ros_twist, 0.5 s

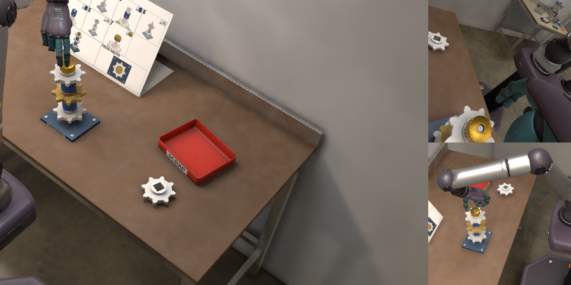R 500 141 280, 0 0 -100, -77 -64 0, 71, tips 15 4 125, 24 90 125, 6 90 125, -10 40 66, -22 39 60. Camera -409 -765 1320, 63 28 -73, 54 -83 15

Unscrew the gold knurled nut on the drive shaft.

twist: {linear: {x: 0.007, y: -0.002, z: -0.058}, angular: {x: 0.00, y: 0.00, z: 0.00}}
gripper: {position: 0.059}
thumb: {thumb_x: 0.000, thumb_y: 0.005, thumb_z: 0.000}
index: {index_x: 0.000, index_y: -0.013, index_z: 0.000}
middle: {middle_x: 0.000, middle_y: -0.013, middle_z: 0.000}
ring: {ring_x: 0.000, ring_y: 0.000, ring_z: 0.000}
little: {little_x: 0.000, little_y: 0.000, little_z: 0.000}
